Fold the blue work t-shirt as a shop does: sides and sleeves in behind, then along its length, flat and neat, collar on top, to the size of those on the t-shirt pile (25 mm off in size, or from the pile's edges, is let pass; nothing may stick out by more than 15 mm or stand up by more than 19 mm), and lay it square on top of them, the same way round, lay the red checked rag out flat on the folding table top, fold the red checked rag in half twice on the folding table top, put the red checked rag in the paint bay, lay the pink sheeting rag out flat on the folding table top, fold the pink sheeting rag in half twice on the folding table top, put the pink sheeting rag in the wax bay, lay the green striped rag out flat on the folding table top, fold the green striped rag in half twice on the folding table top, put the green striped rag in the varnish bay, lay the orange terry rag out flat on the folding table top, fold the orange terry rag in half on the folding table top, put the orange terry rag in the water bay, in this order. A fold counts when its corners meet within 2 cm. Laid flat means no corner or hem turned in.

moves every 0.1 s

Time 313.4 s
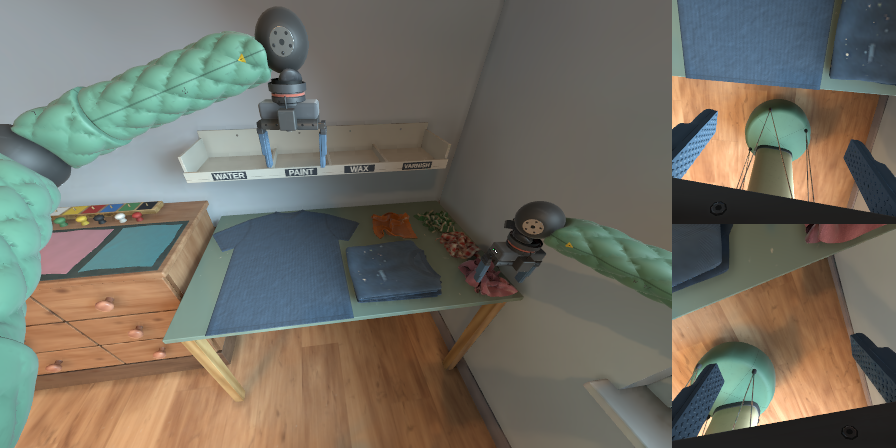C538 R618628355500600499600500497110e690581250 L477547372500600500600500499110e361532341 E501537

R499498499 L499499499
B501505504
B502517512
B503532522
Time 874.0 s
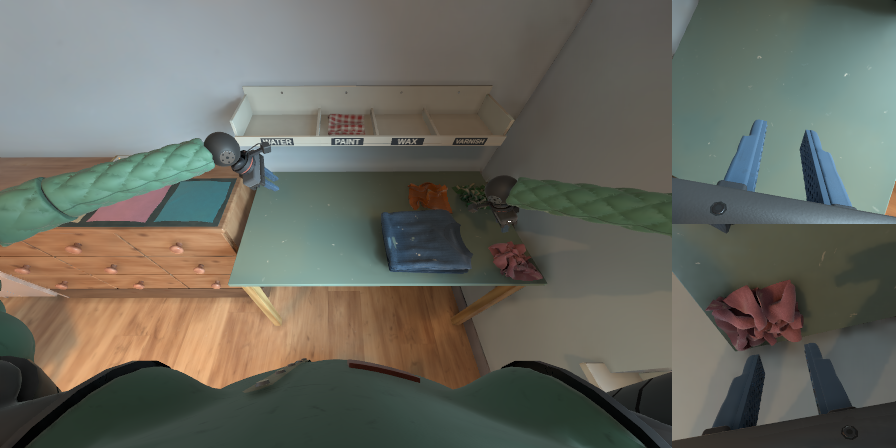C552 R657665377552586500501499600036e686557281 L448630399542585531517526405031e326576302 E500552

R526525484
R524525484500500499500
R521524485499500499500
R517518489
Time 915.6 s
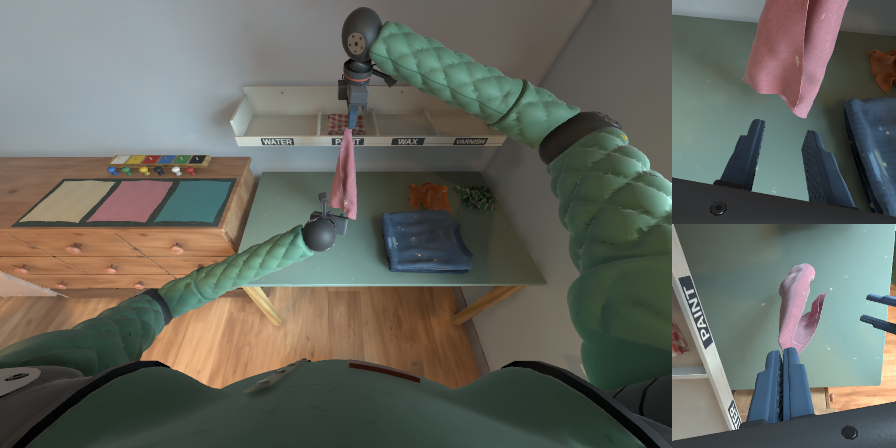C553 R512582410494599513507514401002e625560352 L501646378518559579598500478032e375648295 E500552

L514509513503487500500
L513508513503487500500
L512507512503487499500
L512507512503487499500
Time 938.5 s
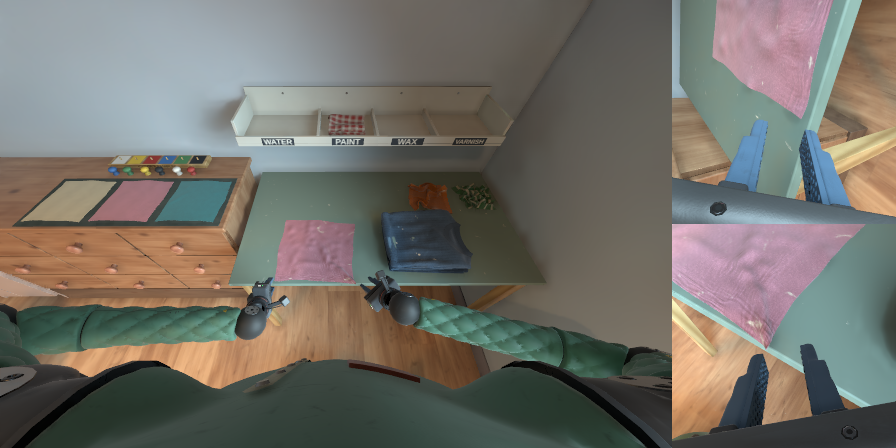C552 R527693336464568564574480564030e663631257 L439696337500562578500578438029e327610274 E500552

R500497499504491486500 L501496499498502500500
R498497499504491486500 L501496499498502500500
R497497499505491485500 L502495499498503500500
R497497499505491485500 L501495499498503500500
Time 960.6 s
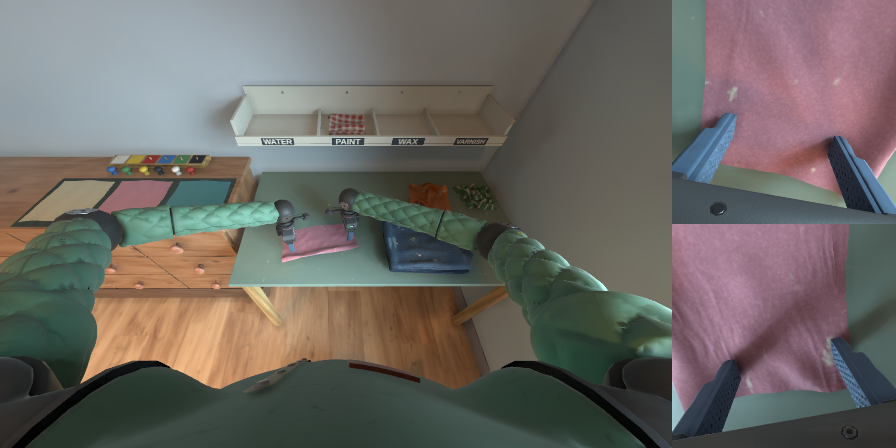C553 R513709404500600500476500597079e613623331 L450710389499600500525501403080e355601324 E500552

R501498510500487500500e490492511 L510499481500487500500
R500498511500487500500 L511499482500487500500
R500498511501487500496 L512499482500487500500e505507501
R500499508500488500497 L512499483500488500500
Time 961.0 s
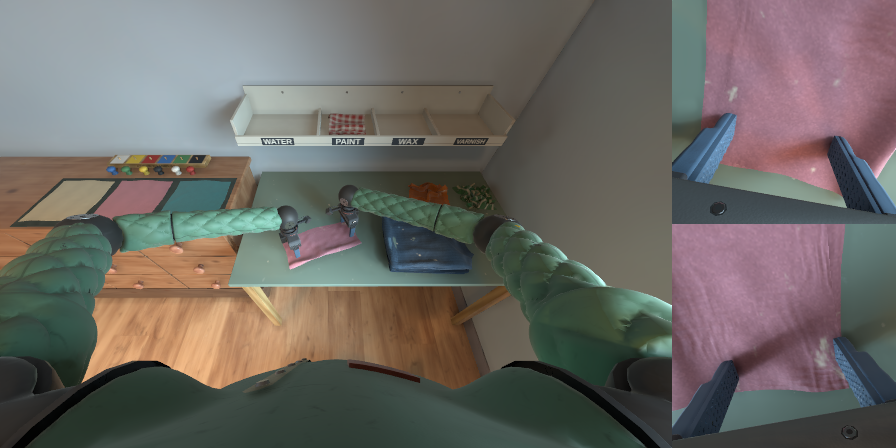C553 R513709409501600500458500591083e611620335 L455709381499600500544501410080e355603322 E500552

R500498508500488500496 L513499484500488500500
R499498509500487500500 L513499484500487500500
R499499508500487500500 L514500483500487500500
R497499507501488500500 L514499485500488500500
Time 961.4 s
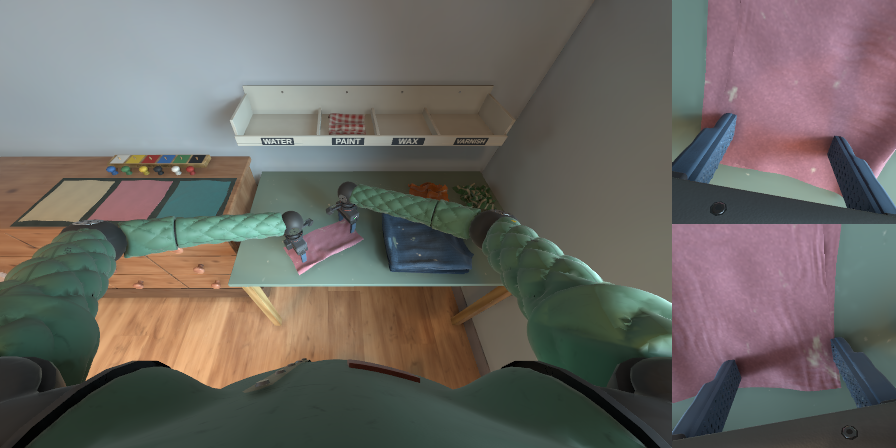C553 R512709413501600500441501581079e608618338 L460709374499600500561501420080e356607321 E500552

R497499508501488500500 L515499485500488500500
R497499508500487500504 L516499486500488500500
R496499507500487501500 L517499487500487500500
R495499506500488501500 L517499487500488500500
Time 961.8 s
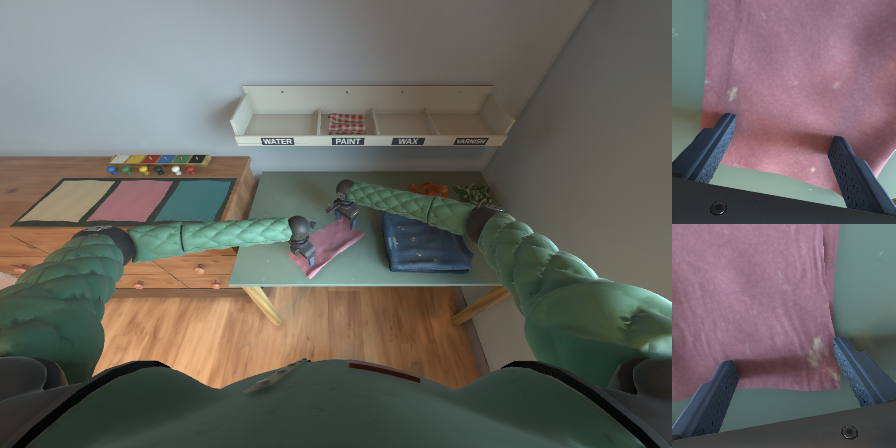C553 R510709417500600500426500568083e605616340 L467709369499600500575500433080e358612320 E500552

R495499505500488500496 L517499487500488500500
R495499504500488500500 L516498489500488500500e512509503
R495499505501488500500 L517498489500488500500
R494499504501488500500 L518499489500488500500
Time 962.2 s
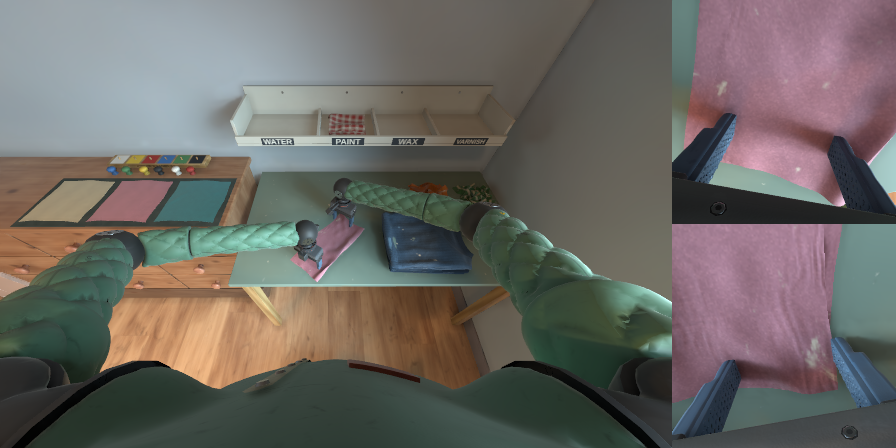C553 R508709419501600500415500553079e601615342 L474709364499600500585500448080e362616320 E500552

R494498503500488500500 L519499490500488500500
R493498503500487500500 L519498490500487500500
R493499502500488501500 L518498490500488500500
R492499501500488501504 L519499491500488500500
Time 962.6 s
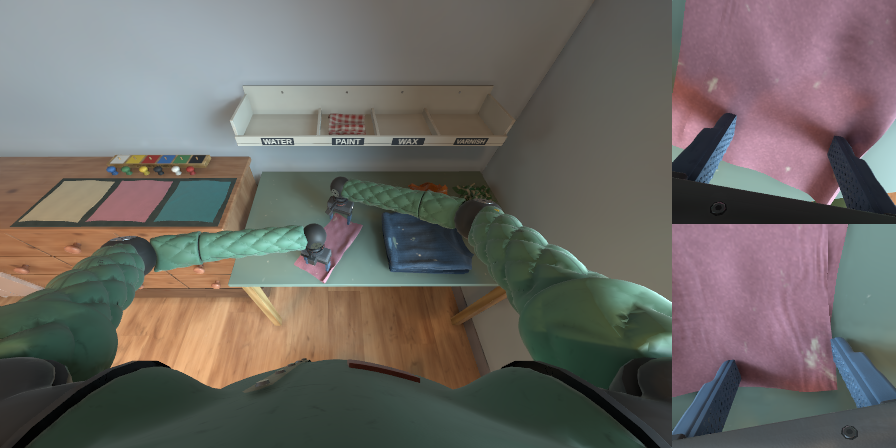C553 R505709420500600500407500536079e598614344 L482709360500600499594500465080e367621319 E500552

R492498500501487500500e485497507 L520498492500488500500
R492498500501488500500 L520499493500488500500
R492498500500488500500 L520499494500487500500e518511504
R491499499500487500497 L523499495501487500500
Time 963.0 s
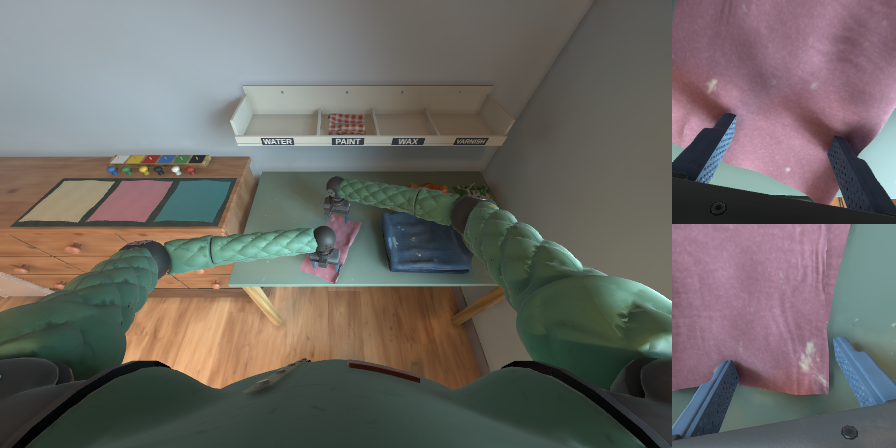C553 R501709421501600500402501517083e595612346 L491709358500600499599500484080e373627319 E500552

R490498498500488500500 L523498496501488500500
R491499497500488501500 L521499495500488500500
R493499497500489501500 L516499494500489500500
R497499494500492500500 L511499492500492500500
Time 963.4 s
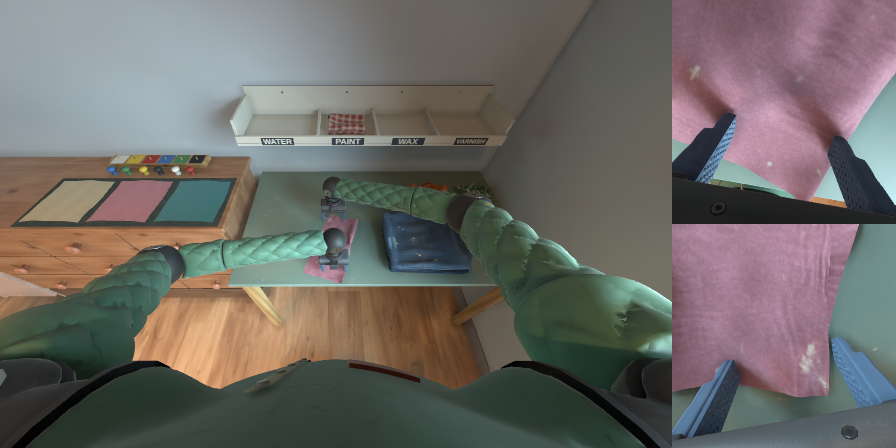C553 R497709420500600500400500500080e592611347 L499709356500600499600500501080e380632319 E500552

R499499490500496500500 L505500489500496500500
R502499484 L502501484
R503499479 L502500480
R503499480 L502499481e500502498
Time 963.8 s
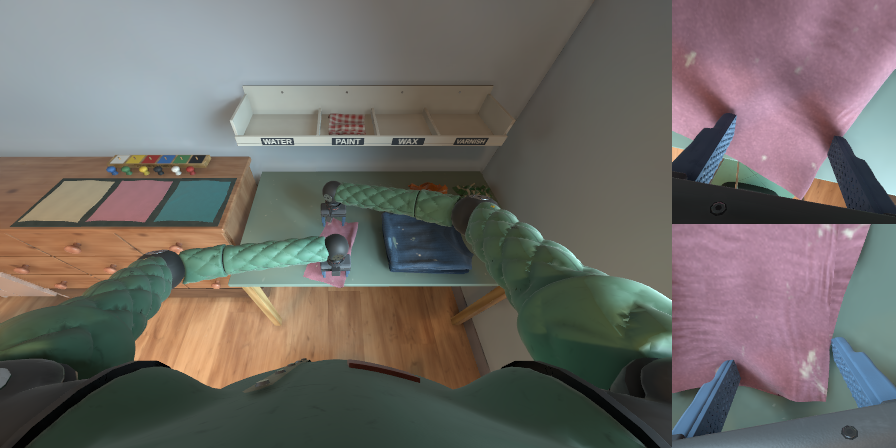C553 R498709413500600501400500498080e596612346 L500710349500600499600500504080e380635317 E500552

R503499484 L501499485
R502499491 L501499492
hold
R500499499
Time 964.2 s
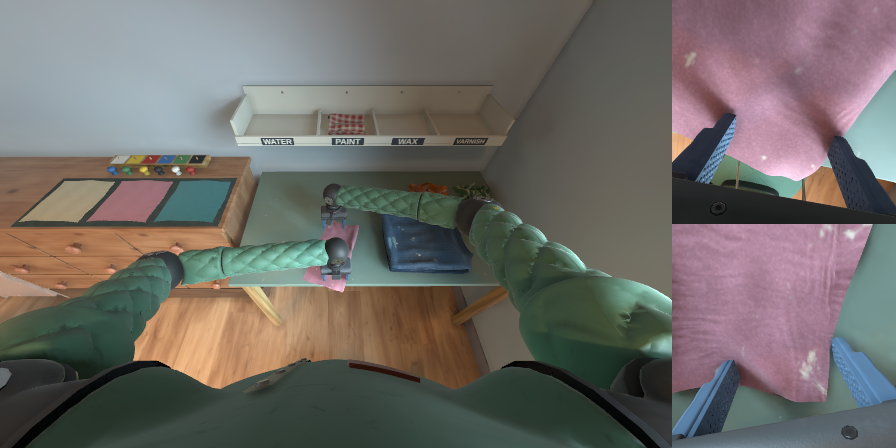C553 R498709410500600501400500498080e598613345 L500710346500600499600500504080e379635316 E500552

hold
L500499499
hold
L500500499
L501501499
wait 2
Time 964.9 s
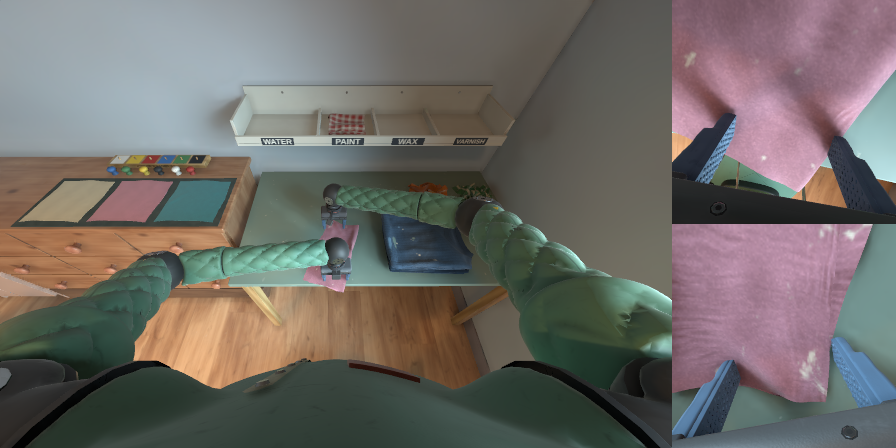C553 R498709410500600500400500498080e598613345 L500710346500600499600500504080e380635316 E500552

hold
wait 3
R500493499 L500495499
R500487499 L500488499
R500480499e500491505 L500481499
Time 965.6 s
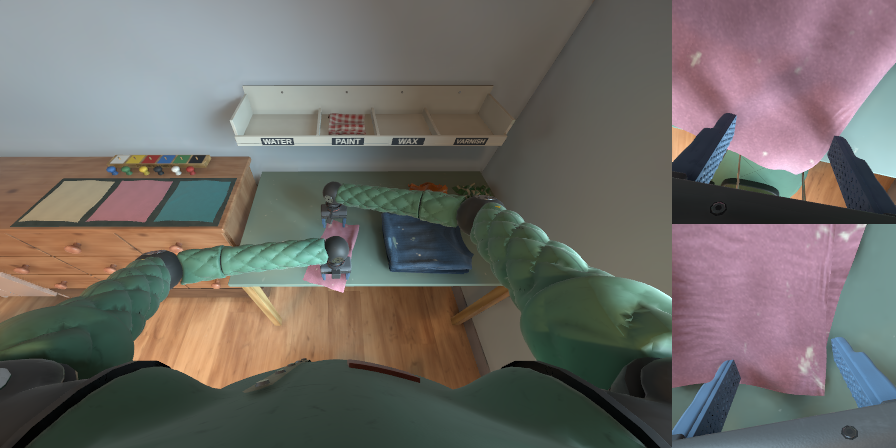C553 R498706410500600500400500498080e599612345 L500707346500600499600500504080e379634316 E500552

R501476499500500500497 L500477498501501500497
R502475499501504501507 L500478498502504501500
R504477498501509502504 L498481499503508501490
R509479496501513502500 L494484498505513501494e493485510
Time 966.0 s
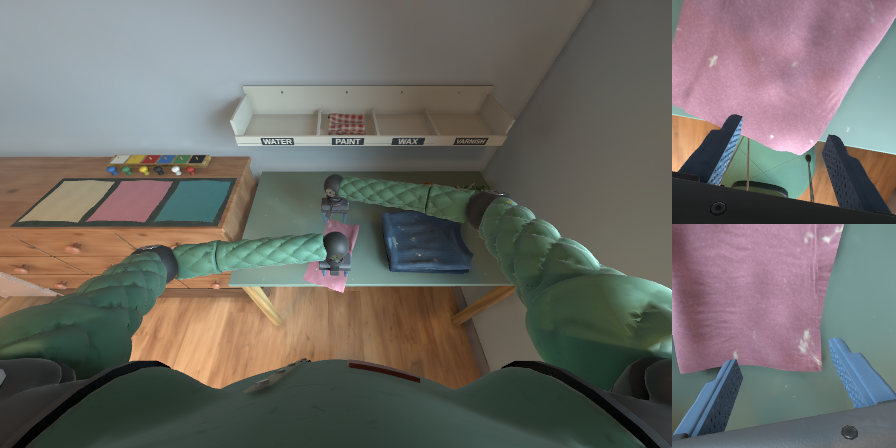C553 R499696410498600502400498507072e603607346 L499698346499600503600501495070e377631318 E500552

R513481494502515502490 L490485498506516501496e489482509
R518481491502516502500 L485485497506516502500e485482505
R521481488502517503495 L482485496506516502491e482481503
R524482487502517503500 L480487495506517501500
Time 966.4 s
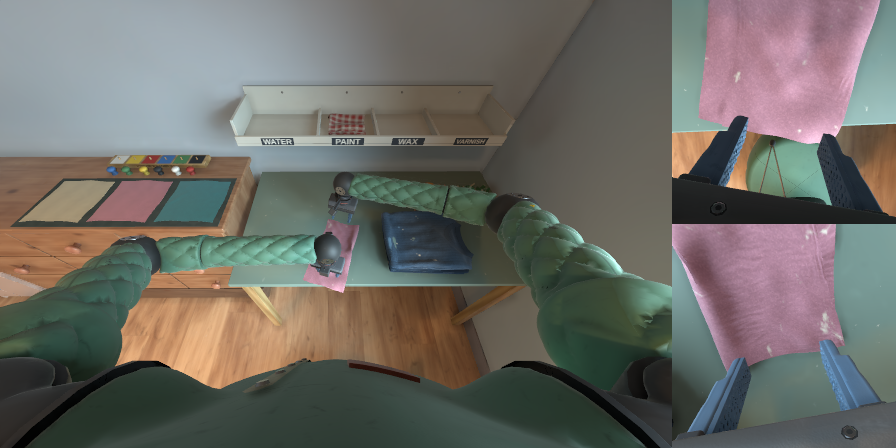C553 R507688406496600506405494532061e615606342 L492692345499599513595505470061e370623320 E500552

R526484485502516502495 L480489496506517501495
R527484485502516502500 L478491496506516502500
R526485486502517503495 L479492496506516502494
R524487486501517503500 L480493498507517501500
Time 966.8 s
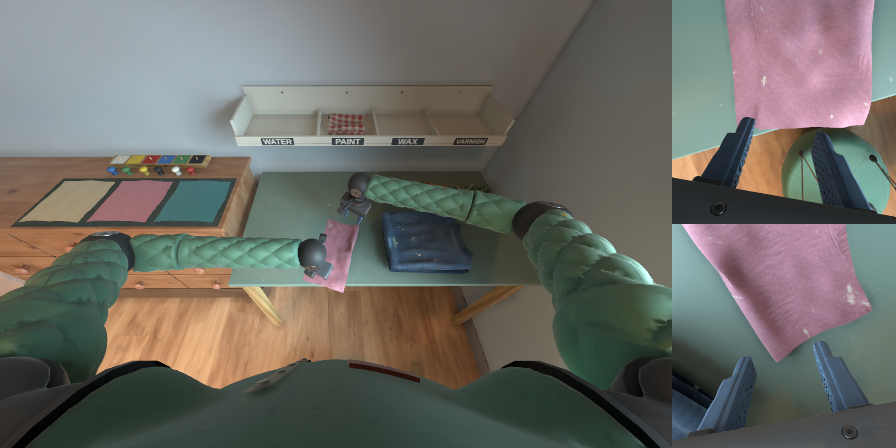C553 R518682400494599510417489555051e629605334 L482688344502597522585511448050e359615318 E500552

R522488488501516503497 L482496498506517501496
R521489488501515503500 L482498498506516503500e484482498
R518489487500514504497 L483498498506516505496
R516488488500513505500 L485498498505516506500
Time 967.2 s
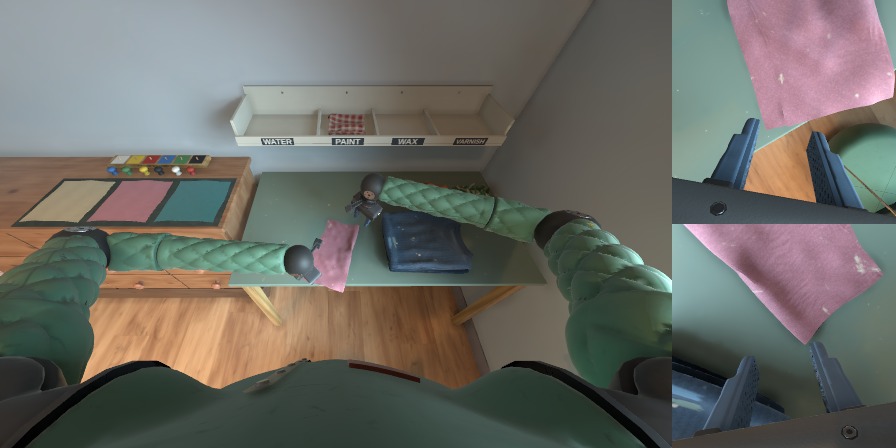C553 R527677395491599513433484572045e639605326 L475688343503595531568520429042e351608316 E500552

R517489488500513506500 L485499498505516506496
R516489488500513506500 L486499498505516506500
R516489487500513505495 L486499498505516506496
R516490487500513505500 L486498499505516506500
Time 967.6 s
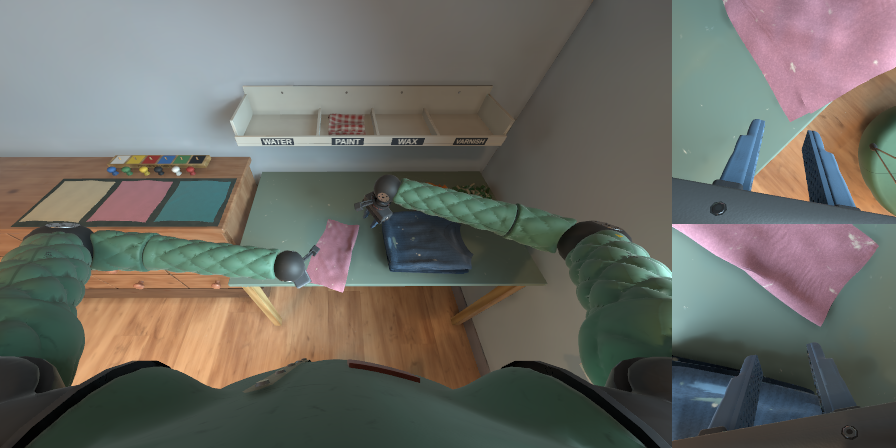C553 R534673390485598516450479584040e649605318 L468688343503593537546531417034e346602315 E500552

R516491487500513505497 L487498498505516506496e491485500
R515490488500514506500 L487498498505516506500e491485500
R514492487499513506497 L487498499505515505496e491485499
R515492487500513505500 L488499498505516505500
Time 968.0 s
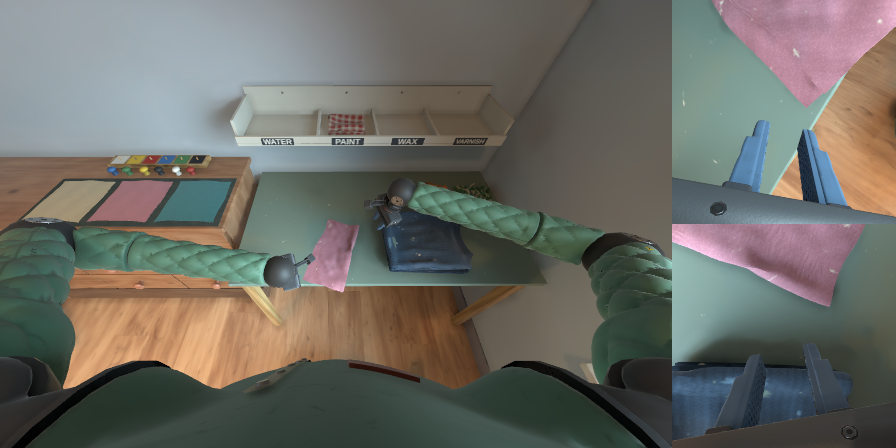C552 R540669385480596519470476592034e657604309 L463687343505590543522541411026e342596314 E500552

R514493486500513505500 L488499499506516506496
R513493487500513506500 L488500498505516506500
R513495487500513505496e513495485 L489499499505515505500
R511496489500511504500e510496488 L491499499504513505500
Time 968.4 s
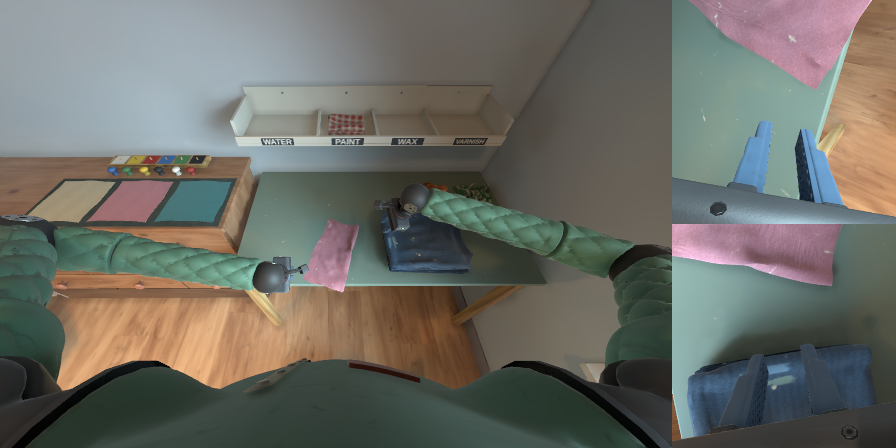C552 R546667380478595523491474596030e664602300 L457687343509587548497549413022e337591312 E500552

R507497493500507503500 L495500498503509504500
R504498495 L498500500
R501498498500501501500 L499500500500501500503
L499499499
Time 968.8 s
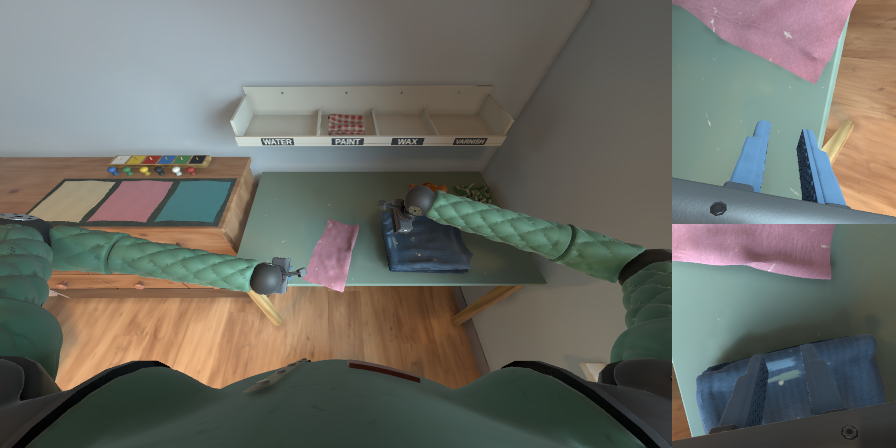C552 R547667379476594524496474597030e666602297 L457688343510587549491550414025e336590311 E500552

L499499499500500500495
hold
hold
hold
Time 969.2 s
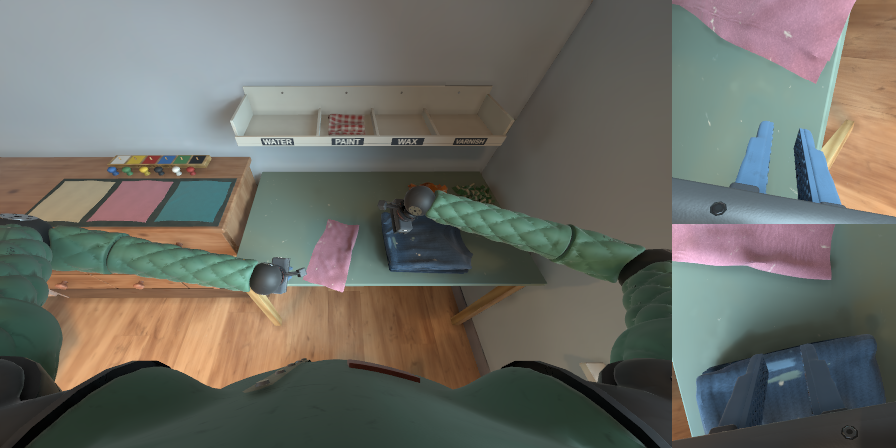C552 R547666379476594524496474597030e667602297 L457688343509587549491550414020e336590311 E500552

hold
R500499500
R499500500
hold
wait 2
